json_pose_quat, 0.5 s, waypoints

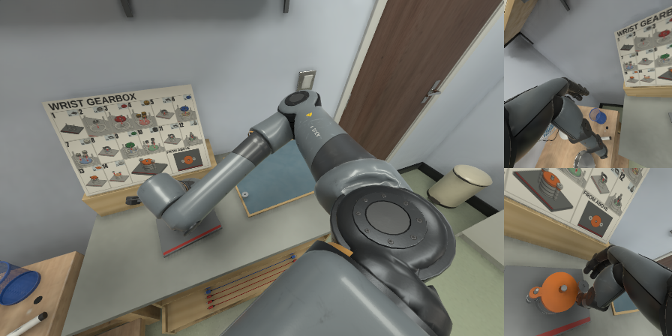R 488 -100 109, 1 0 -100, 72 -69 1, 42, tips 17 18 123, 26 75 124, 6 76 125, -13 40 66. L 480 219 431, 0 0 -100, -92 -40 0, 96, tips 17 13 122, 29 -106 123, 6 -107 125, -18 -107 121. Base. Head -38 45. Camera 114 -49 596, 55 -44 -71, -62 -78 0
{"right": {"position": [0.488, -0.100, 0.109], "rotation": [0.003, 0.920, 0.392, 0.002], "gripper": 0.042, "thumb": [0.017, 0.018, 0.123], "index": [0.026, 0.075, 0.124], "middle": [0.006, 0.076, 0.125], "ring": [-0.013, 0.040, 0.066]}, "left": {"position": [0.480, 0.219, 0.431], "rotation": [0.002, 0.835, -0.550, -0.001], "gripper": 0.096, "thumb": [0.017, 0.013, 0.122], "index": [0.029, -0.106, 0.123], "middle": [0.006, -0.107, 0.125], "ring": [-0.018, -0.107, 0.121]}, "base": [0.000, 0.000, 0.000], "head": [-0.671, 0.786]}

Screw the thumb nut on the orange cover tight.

{"right": {"position": [0.486, -0.101, 0.109], "rotation": [0.000, 0.649, 0.761, -0.001], "thumb": [0.017, 0.017, 0.124], "index": [0.026, 0.076, 0.125]}, "left": {"position": [0.480, 0.218, 0.432], "rotation": [0.001, 0.835, -0.551, -0.001]}}
